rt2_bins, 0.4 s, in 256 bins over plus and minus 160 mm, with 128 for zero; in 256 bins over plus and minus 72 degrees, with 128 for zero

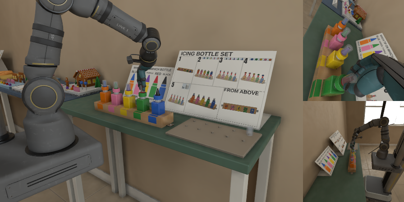R 440 30 136, 0 0 -100, 42 91 0, 14, tips 13 26 104, 20 53 105, 5 52 105. Base. Camera -98 -661 329, 62 74 -28, 76 -65 -4

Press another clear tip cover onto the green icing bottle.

0 128 128 125 128 128 128 255 128 132 126 128 127 128 128 127 127 128 128 128
